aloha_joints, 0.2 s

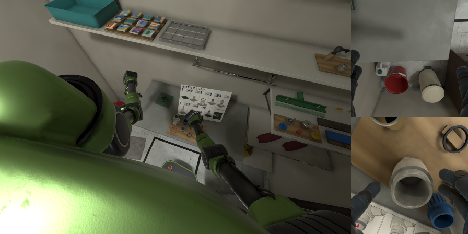R joints -39 28 40 -42 -64 -86, 530 61 67, -2 2 -100, -80 60 3, 80, tips 0 -49 146, 12 47 147, -12 47 147. L joints 41 32 54 -28 -115 -46, 442 594 188, 0 0 -100, -100 0 0, 126, tips 0 75 145, 12 -74 147, -12 -74 147. Torso joints 834. Base. Camera 92 32 1019, 41 20 -89, 45 -89 0
[0.712, 0.556, 0.939, -0.483, -2.012, -0.804, 1.00, 0.000, 0.075, 0.145, 0.012, -0.074, 0.147, -0.012, -0.074, 0.147, -0.677, 0.480, 0.694, -0.737, -1.108, -1.499, 0.63, 0.000, -0.049, 0.146, 0.012, 0.047, 0.147, -0.012, 0.047, 0.147, 0.834, 0.000, 0.000, 0.000]

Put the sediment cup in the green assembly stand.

[0.712, 0.555, 0.940, -0.483, -2.013, -0.805, 1.00, 0.000, 0.075, 0.145, 0.012, -0.074, 0.147, -0.012, -0.074, 0.147, -0.679, 0.510, 0.609, -0.758, -1.067, -1.455, 0.64, 0.000, -0.049, 0.146, 0.012, 0.049, 0.147, -0.012, 0.049, 0.147, 0.834, 0.000, 0.000, 0.000]
